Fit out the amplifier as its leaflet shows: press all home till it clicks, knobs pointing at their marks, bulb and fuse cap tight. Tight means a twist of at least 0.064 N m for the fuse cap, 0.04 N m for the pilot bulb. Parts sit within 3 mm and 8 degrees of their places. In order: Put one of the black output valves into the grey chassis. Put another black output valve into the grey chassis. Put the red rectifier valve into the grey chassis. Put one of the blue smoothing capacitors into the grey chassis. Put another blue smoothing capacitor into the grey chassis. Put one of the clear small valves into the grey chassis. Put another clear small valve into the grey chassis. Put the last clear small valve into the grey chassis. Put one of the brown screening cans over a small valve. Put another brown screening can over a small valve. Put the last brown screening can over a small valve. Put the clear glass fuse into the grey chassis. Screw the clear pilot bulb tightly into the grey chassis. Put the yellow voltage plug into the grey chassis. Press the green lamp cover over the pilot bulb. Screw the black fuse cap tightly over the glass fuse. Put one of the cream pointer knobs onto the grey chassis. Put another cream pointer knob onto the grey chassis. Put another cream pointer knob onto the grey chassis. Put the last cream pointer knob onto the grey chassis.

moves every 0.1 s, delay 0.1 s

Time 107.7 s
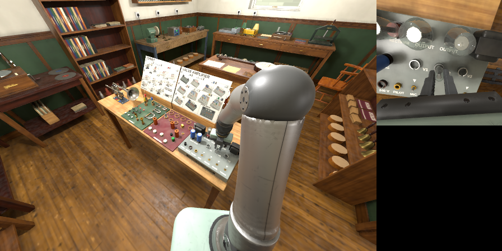C546 R545656354501600500593499462017e537529294 E505546

R500507500
R500507500
R500508500
R500507499
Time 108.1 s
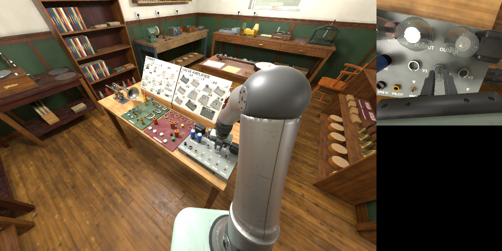C546 R545657354501600499593499462017e537530295 E505546

R500507499
R500508499499501500500
hold
hold
